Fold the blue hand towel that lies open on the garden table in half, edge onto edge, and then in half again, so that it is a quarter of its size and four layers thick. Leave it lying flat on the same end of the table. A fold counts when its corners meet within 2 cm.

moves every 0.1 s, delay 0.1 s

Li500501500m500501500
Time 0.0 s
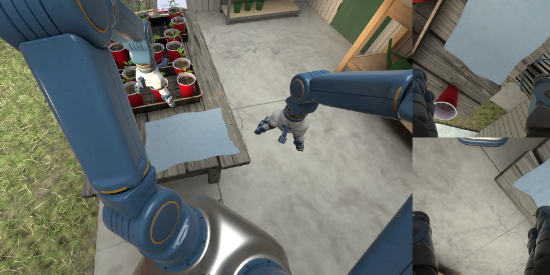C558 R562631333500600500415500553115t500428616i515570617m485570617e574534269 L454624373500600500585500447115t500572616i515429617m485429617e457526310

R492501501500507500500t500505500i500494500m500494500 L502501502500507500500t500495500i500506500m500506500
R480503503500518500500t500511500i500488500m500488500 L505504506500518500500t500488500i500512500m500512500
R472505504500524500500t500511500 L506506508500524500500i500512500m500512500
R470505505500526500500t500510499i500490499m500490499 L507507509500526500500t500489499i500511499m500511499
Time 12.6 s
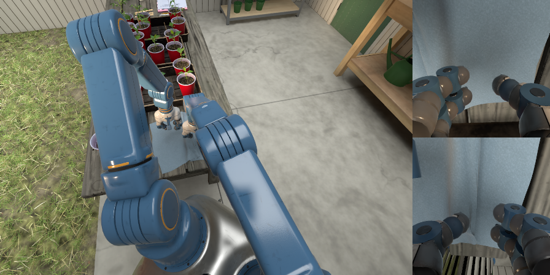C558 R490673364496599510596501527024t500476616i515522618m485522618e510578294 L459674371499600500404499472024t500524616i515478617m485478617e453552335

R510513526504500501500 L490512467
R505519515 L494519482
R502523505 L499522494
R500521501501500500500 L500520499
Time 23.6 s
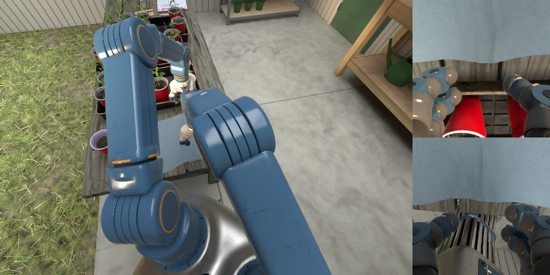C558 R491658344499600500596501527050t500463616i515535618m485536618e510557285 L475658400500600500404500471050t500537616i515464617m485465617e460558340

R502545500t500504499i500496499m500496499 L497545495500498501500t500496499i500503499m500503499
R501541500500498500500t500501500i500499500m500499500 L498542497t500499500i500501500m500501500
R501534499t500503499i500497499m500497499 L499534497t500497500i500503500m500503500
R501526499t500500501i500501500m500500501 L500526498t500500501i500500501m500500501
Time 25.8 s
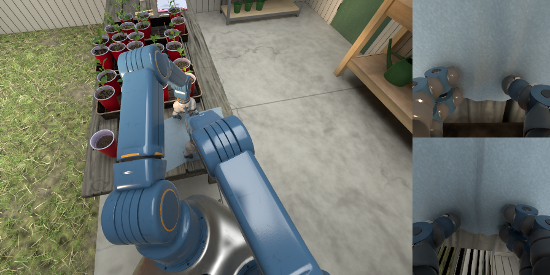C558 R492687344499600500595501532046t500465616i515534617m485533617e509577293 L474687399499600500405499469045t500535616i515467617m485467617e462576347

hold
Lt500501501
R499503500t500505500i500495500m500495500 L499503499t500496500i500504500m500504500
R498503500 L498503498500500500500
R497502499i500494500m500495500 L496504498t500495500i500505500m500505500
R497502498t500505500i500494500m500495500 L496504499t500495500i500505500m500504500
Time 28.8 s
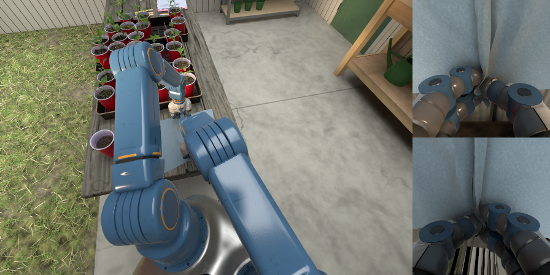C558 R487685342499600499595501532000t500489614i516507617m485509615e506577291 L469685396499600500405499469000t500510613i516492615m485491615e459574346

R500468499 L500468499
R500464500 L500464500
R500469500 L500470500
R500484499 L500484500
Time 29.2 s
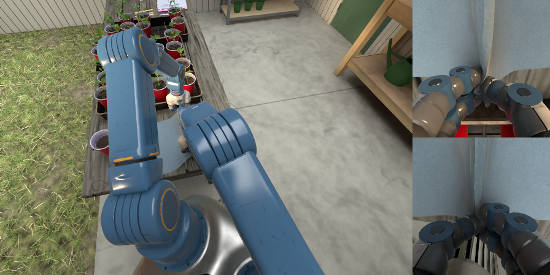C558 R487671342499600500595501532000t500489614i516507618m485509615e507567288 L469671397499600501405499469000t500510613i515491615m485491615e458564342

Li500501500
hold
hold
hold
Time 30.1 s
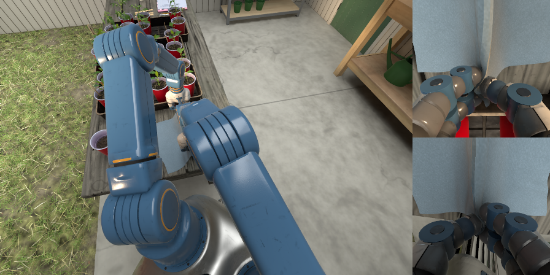C558 R487670342499600499595501532000t500489614i516507618m485509615e507565287 L469670397499600500405499469000t500510613i515491616m485491615e458562342

R500527501 L500527500
R500523500 L500523500
R500519499 L500518499
R500512500t500500499i500501500m500501500 L499512499t500501500i500499500m500499500
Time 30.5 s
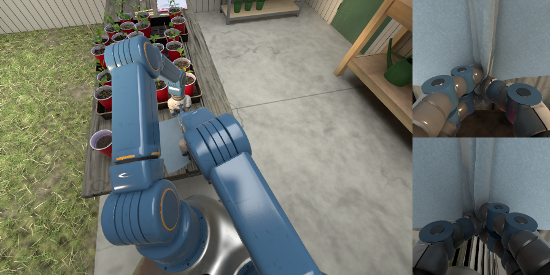C558 R487681342499600499595501532000t500489614i516507618m485508615e506573290 L469681396499600500405499469000t500510613i516492617m485491615e458570345

R500505500t500495501i500506501m500506501 L499505500t500506501i500494500m500494501
Rt500489502i500512501m500512502 L500501500t500512503i500489501m500489502
Rt500488502i500514501m500513502 Lt500513502i500486501m500487502
Ri500513501
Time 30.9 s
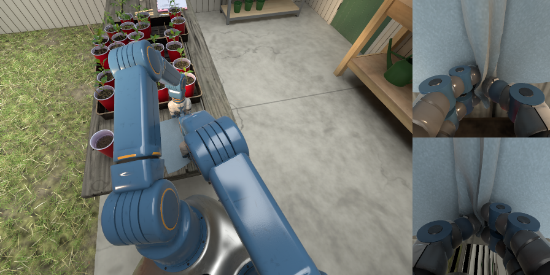C558 R487684343499600499595501532003t500486614i516510618m485512616e506576291 L469684397499600500405499469003t500514614i516489616m485487616e459573346

Ri500509500
hold
hold
hold
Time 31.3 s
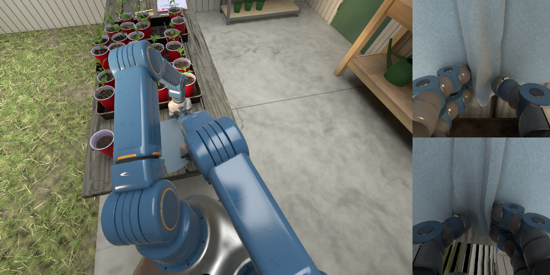C558 R487684343499600499595501532022t500477615i516521618m485521617e506576291 L469684397499600500405499469022t500523615i516478617m485478617e459573346

hold
R500482500 L500482499t500503500i500498500m500498500
R500467502 L499467497
R503472513502500500500 L495471483500500499500
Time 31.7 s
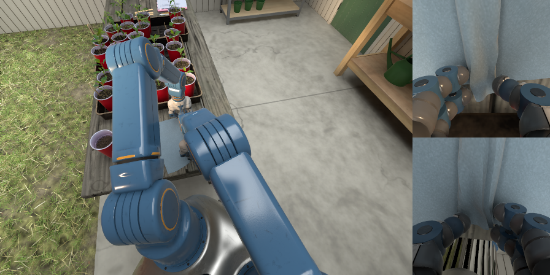C558 R487679343499600499595501532023t500476615i516523618m485522617e506573290 L469679396499600500405499469025t500524616i516477617m485477617e459570344

R507486525504501500500 L489485466
R510495535505501500500 L485495457
R511499539505500500500 L485500453
R511501540506500500500 L485501450
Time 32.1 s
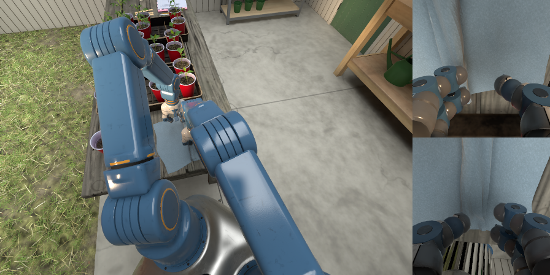C558 R490673355499600505595499531023t500476615i516523618m485522617e509572291 L464674381500600500405500469028t500526616i516476617m485476617e455557338

R511503539506500500500 L485502451
R509507534505500500500 L487507458
R507513527504500500500 L490513467
R504520515503500501500 L494519481
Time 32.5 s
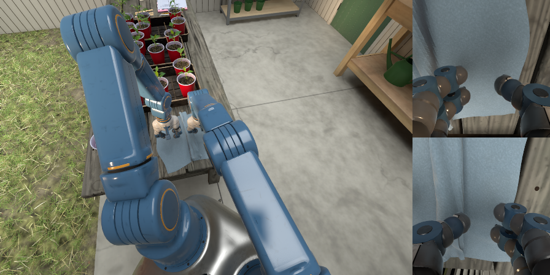C558 R494676371499599513595497531024t500476615i516523618m485522617e514586297 L458676361500600500405500469028t500526616i516476617m485476617e453550333

R502523505 L498523494499500500500
R500520501501500500500 L500520500
R499515500 L500515500
R500508500 L500508499
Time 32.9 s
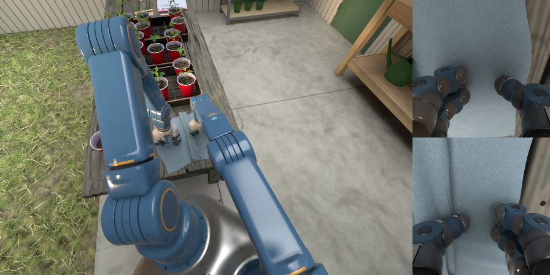C558 R495685373499599514595497531024t500476615i516523618m485522617e516598298 L457685358500600499405500469028t500526616i516476617m485476617e454555337

L500502500
hold
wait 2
R499500499 L500500500
R500501500 L500501500
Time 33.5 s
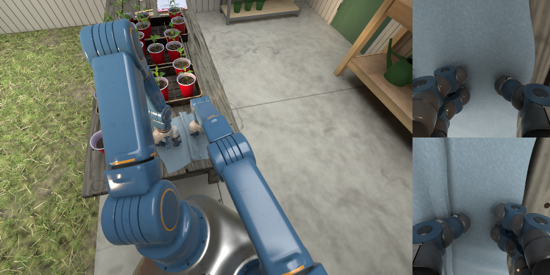C558 R495686374499599515595497531024t500476615i516523618m485522617e516600298 L457686358500600499405500469028t500526616i516476617m485476617e454557338

R500501500
hold
R500501500
R501502500m500501500 L500501500
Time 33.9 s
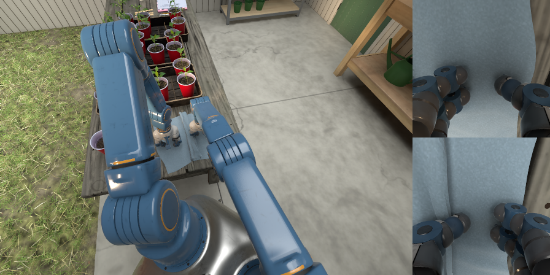C558 R495686374499599515595497531023t500476615i516523618m485522617e516600298 L457687358500600499405500469028t500526616i516476617m485476617e454558339

R506502501 L498501500
R513502502500501500500 L495501500500501500500
R519502503t500500501 L494501500500502500500t500500501
R522502503500501500500m500502501 L493501501500503500500t500500501
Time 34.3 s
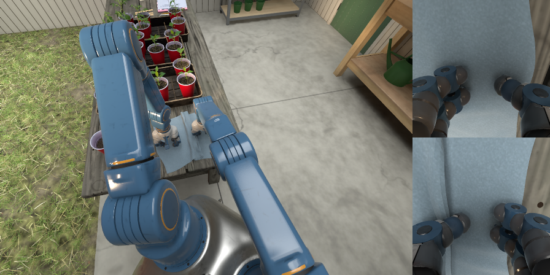C558 R498687375498599515595497530023t500476615i516523618m485522617e517600299 L456687358500600500405500470028t500526615i516476617m485476617e453558339

R524503504500502500500 L492501501500503500500
R526503504m500501500 L491502501500502500500
R527503504499502499500 L490502501500503500500
R527503504 L491502501500503500500t500502501
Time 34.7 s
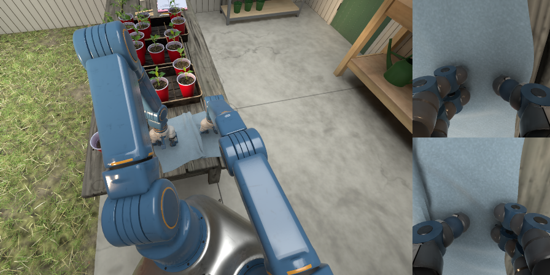C558 R509686377498599515596498528024t500476616i516523618m485523617e522598301 L453687359500600500404500474026t500524615i516476617m485476617e450558338

R525503504500501500500 L492502500500502500500
R521502504500501500500m500501501 L492502500500502500500t500503501
R521503503500502499500t500504498 L493502500500502500500i499500500
R520504503t500510496 L495502500499502500500t500504501
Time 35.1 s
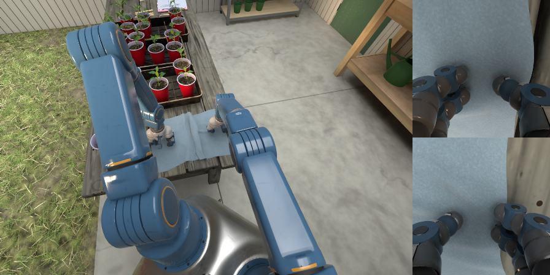C558 R517686379497599514597499526035t500465619i516523618m485523617e528598303 L450687359500600500403500477026t500524615i516476617m485476617e448558338

R518504502t500516495 L497502500
R516503502t500517495i500498499 L498502500m499500500
Ri500496498m500498499 Lt500504502
Rt500523493i500494497m500496498
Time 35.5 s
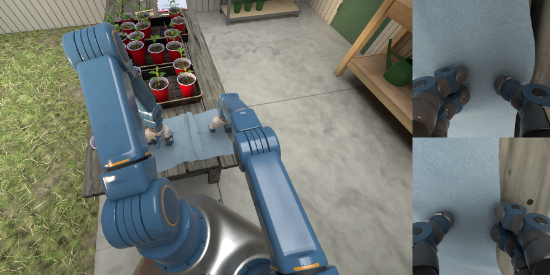C558 R520686379496599514597500525043t500456619i516522618m485522617e531598303 L449687359500600499402500478027t500525615i515476617m485476617e446559337

Rt500528491i500491496m500493497 L500502500
Rt500534487i500489494m500490495
Rt500535487
R513495501t500514497i500513503m500512503 L500496499t500509501i501495500m501495500
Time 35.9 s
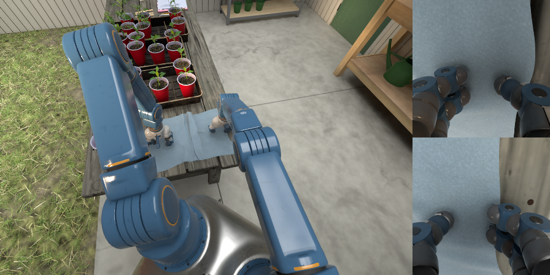C558 R520687379496599514597501525034t500457619i516514613m485515614e531598303 L449687360500600499402500478028t500526616i515476617m484476617e446559337

R513480501t500509496i500517504m500517504 L500481499t500516500i501489500m501490500
R512470501i500523505m500522504 L502473500t500512499m501489500
R502479498t500501498 L502482499t500506499i500492500m500492500
Rt500497500 Lt500500499
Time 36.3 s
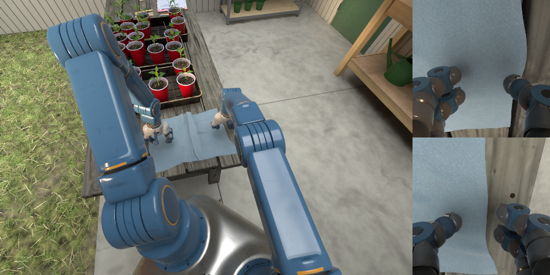C558 R522679379498599515597498525039t500467615i516528617m485528617e530591303 L448679360500600500402500478048t500538616i515468617m485468617e444553333

hold
hold
Rt500498500 Li500499500
hold
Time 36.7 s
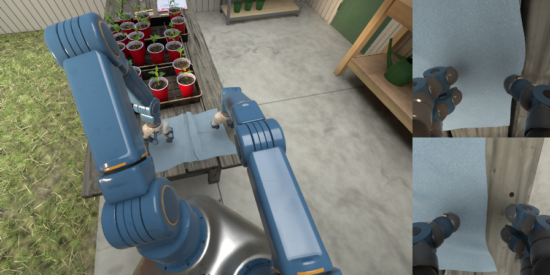C558 R522679379498599514597498525048t500464616i516535617m485535617e530590302 L448679359500600499402500478050t500537616i515465617m485465617e444552332

hold
R499500500t500501500 Li500501500m500501500
R494500502502499500500t500506500i500494500m500495500
R489500505504498500500t500512500i500488500m500489500 Lt500497499i500503499m500503499
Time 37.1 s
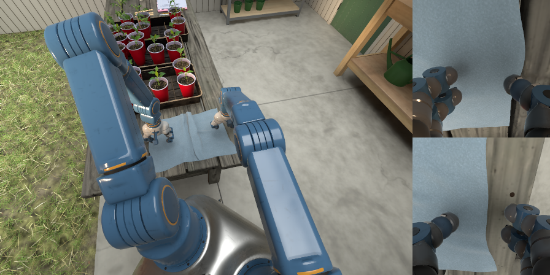C558 R521679379499599515597498525049t500463616i516535617m485535617e530590302 L448679359500600499402500478050t500537616i515465617m485465617e444552332

R487502506504498500500t500512500 L500502500t500498500i500502500m500502500
R487503506504498500500t500511500i500489500m500489500 L500503500501500500500
R488506505504499499500t500502499i500498499m500498499 L500505500t500495499i500505499m500504499
R489508504503499499500t500507497i500493498m500494498 L500507499t500499500i500501500m500501500
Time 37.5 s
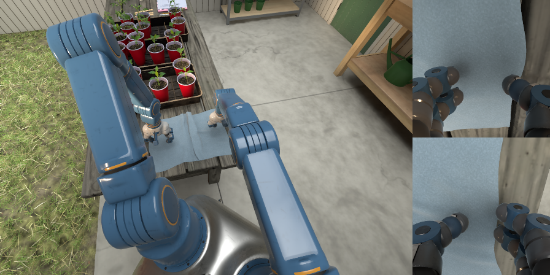C558 R516680381498598521596496528027t500475616i516524618m485525617e527591302 L448680359500600500402500478046t500535615i515467617m485467617e445553333

R493510503502499500500t500502500i500497500m500496500 L500509500t500496499i500503499m500503499
R498512501t500504499i500497499m500497500 L500511500t500501501i500499501m500499501
R500511500t500507497i500494497m500494498 L500511500
R500508499t500500501i500500501m500498501 L500508500
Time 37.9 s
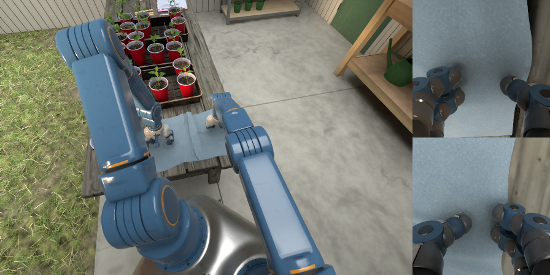C558 R514685382498597523596495529020t500478615i516521617m485522617e526597302 L448685359500600500402500478042t500533615i515469617m485469617e445556335

R500504500t500502500i500498500m500498500 L499504499i500499500
Rt500497503i500502502m500501502
Rt500501500i500499500m500499500 L500500500
Rt500498501i500501501m500501501
hold
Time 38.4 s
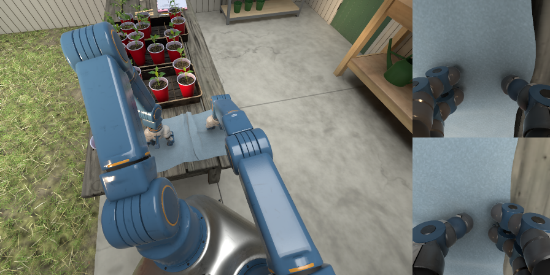C558 R514686383498597523596495529017t500480615i516519617m485519617e526599302 L448686359500600500402500478044t500534616i515467617m485467618e446558336

L500500499
R500501500m500502501
L500501500
hold
Rm499503501
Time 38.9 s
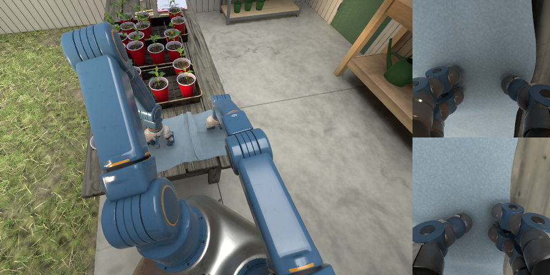C558 R514686383498597523596495529019t500479616i516520618m485519617e526599302 L448687359500600500402500478044t500534616i515467617m485467618e446558337

hold
R503501501500501500500
R507501501500502501500 L500500500500499500500
R510501502500502501500 L500501500
R511501503500503501500m500504502 L500501500500499500500
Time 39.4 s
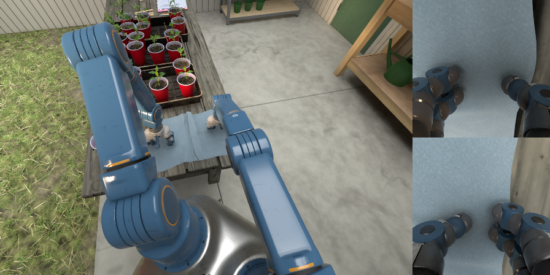C558 R515686383498597523596495527019t500478616i516520618m485519617e527599302 L448687359500600500403500478044t500534616i515467617m485467618e446558337

R511502503500503501500 L500500500500499500500
R511502502500503500500 L500501500500499500500
R511502502500503500500 L500501499500499500500
R510502502m499505503 L500500499500499500500
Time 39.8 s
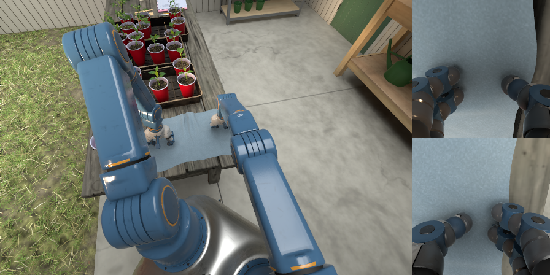C558 R519686384498597523597496523018t500478616i516520618m485519616e529600302 L448687359500600500403500477044t500534616i515467617m485468618e446558337

R507502501500501501500m499506503 L500501500500499500500
R506502501500501500500 Lm500500499
R504502500500501500500m498508503
hold
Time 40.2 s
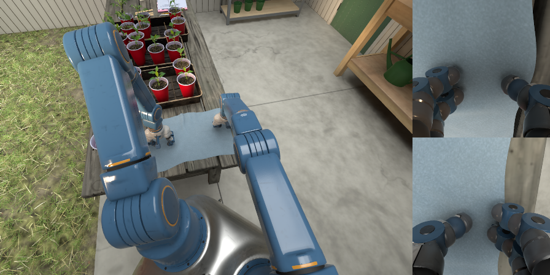C558 R522686385498597523598497521018t500478616i516520618m485518616e531601303 L448687359500600500403500475044t500534616i515467617m485467618e446558337

Rm498508503
Rm498509503
R502500500t500497500i500503500m498512503 L500498500t500503500i500497500m500497501
R502487500t500491500i500509500m498519502 L500485500
R500472499t500486500i500514500m498522501 L501470501
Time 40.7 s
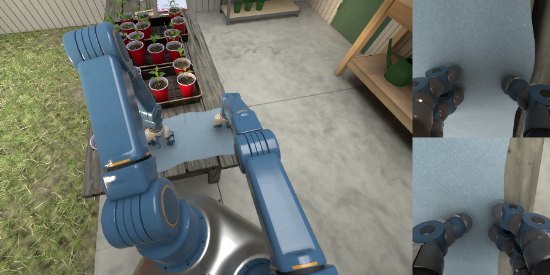C558 R523686385498597523598497520020t500478616i516520618m485521617e531600303 L448686359500600500403500475045t500534616i515467617m485467617e446558337

R496460495499500500500t500487500i500513500m500514499 L503460504m500498500
R491457489498499500500m501505499 L507458508
R484464480496499499500m501499499 L515464518499499500500
R478473471495499499500m501497499 L522472526
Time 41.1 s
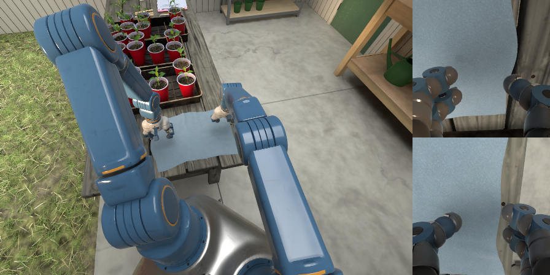C558 R521671383498598522598497521047t500465616i516532618m484538618e530584302 L450671361500600500403500475050t500537616i515464617m485465618e445546328

R474480466494498500500 L525480530
R472484463493498500500 L526485532
R472488462493499499500 L528488533500499500500
R471491463493499499500 L528491533
